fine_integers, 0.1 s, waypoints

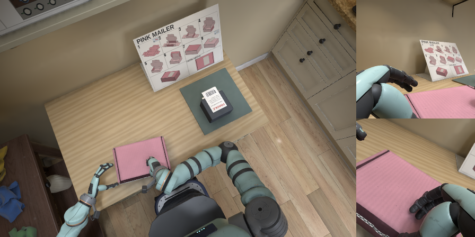R 354 40 961, -8 34 -94, 97 -19 -15, 34, tips 12 16 105, 18 63 106, 3 62 105. L 401 187 989, 4 -83 -55, -92 18 -34, 73, tips 13 3 105, 18 -82 106, 4 -82 105. Base. Camera 262 -54 1940, 24 -12 -96, -45 -89 0
35425,3963,96065,-21914,-17635,-2197,3379,1212,1623,10456,1757,6307,10564,310,6218,10505,40096,18717,98876,13608,-19804,11000,7279,1291,314,10467,1789,-8222,10571,368,-8228,10500,0,0,0

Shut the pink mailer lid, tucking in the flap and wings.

35477,3976,96647,-21943,-17603,-2221,3481,1231,1660,10478,1732,6306,10592,330,6597,10690,40140,18778,98840,13608,-19803,10999,7336,1212,365,10459,1737,-8181,10560,359,-8269,10503,7,6,3
